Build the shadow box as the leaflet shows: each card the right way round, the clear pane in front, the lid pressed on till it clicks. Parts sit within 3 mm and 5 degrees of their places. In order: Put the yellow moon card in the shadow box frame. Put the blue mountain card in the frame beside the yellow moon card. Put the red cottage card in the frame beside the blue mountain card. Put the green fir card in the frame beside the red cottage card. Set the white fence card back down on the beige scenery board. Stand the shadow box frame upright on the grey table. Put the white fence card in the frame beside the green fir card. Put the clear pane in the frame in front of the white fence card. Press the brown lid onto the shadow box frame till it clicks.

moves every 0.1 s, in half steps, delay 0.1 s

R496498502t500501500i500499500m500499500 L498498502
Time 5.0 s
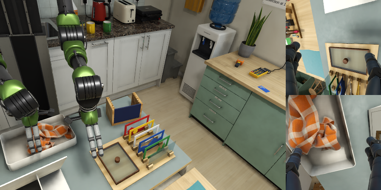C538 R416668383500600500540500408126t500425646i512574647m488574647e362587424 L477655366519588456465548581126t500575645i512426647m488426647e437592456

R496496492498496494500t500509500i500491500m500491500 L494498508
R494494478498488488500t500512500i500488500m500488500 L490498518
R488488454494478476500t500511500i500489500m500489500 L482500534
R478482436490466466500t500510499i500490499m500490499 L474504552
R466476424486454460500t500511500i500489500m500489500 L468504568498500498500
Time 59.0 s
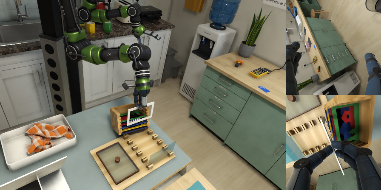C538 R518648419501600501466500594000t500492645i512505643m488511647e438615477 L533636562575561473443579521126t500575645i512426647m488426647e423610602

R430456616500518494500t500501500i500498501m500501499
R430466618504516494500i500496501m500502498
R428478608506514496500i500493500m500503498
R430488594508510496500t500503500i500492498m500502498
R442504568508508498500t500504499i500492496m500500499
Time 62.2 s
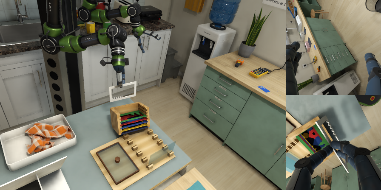C538 R494642450514599496496504600000t500491646i512503644m488514647e406615489 L533636562575561473443579521126t500575645i512426647m488426647e423610602

R502510502
hold
hold
hold
R502516502498500502500
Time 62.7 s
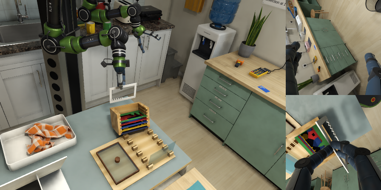C538 R495644450512599495496505600000t500491646i512503644m488514647e407616489 L533636562575561473443579521126t500575645i512426647m488426647e423610602

R506534502498500504500
R506552504498500506500
R502562502
R498564502
R496562500
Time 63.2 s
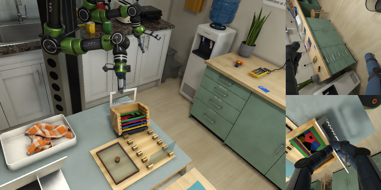C538 R496653451510599494495506600000t500491646i512503644m488514647e407616488 L533636562575561473443579521126t500575645i512426647m488426647e423610602

R496550500
R496540500
hold
R498510500
hold
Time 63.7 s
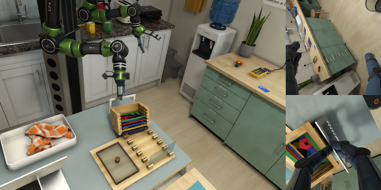C538 R495662451509599494495506600000t500491646i512503644m488514647e405615489 L533636562575561473443579521126t500575645i512426647m488426647e423610602

hold
R500478500
R500456500
R502428498
R506412494500498502500
R520398484500496504500
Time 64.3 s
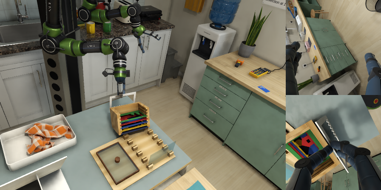C538 R495656450510599494495506600000t500491646i512503644m488514647e406615489 L533636562575561473443579521126t500575645i512426647m488426647e423610602

R538392470502492506500
R556398448504490504500
R570410430504488500500
R576432410502490494500
R574452398500492490500
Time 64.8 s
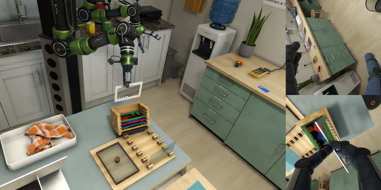C538 R502638445508600496491505599000t500491646i512503644m488514647e423617485 L533636563575561473443579521126t500575645i512426647m488426647e423610602

R570476386500494488500
R568496380498494490500
R566518378496492492500
R566536380494492496500
R560556388496492500500
